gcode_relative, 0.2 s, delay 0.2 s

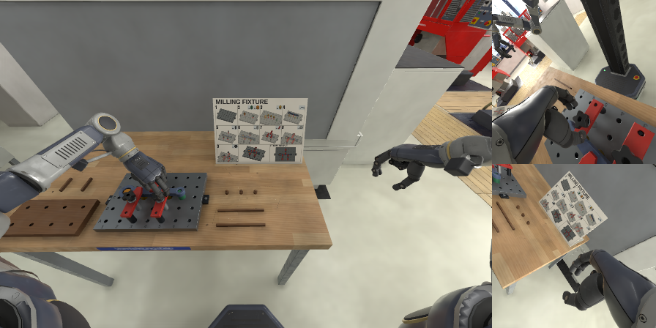R 434 -397 1093, 0 0 -100, 90 44 0, 41, tips 15 19 124, 24 74 125, 7 75 126, -10 40 66, -21 39 60. L 468 304 986, 0 1 -100, 45 89 1, 51, tips 15 -13 125, 23 -79 126, 6 -80 125, -10 -40 66, -21 -39 60. Base. Head 0 46. Camera 114 -1 1482, 70 0 -72, 0 -100 0

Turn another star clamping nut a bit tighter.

T1 G91 G1 X0.0 Y0.0 Z0.0 A0.0 B0.0 C0.0 S40.8
T2 G91 G1 X0.1 Y-0.4 Z3.7 A0.1 B-0.1 C8.0 S51.2
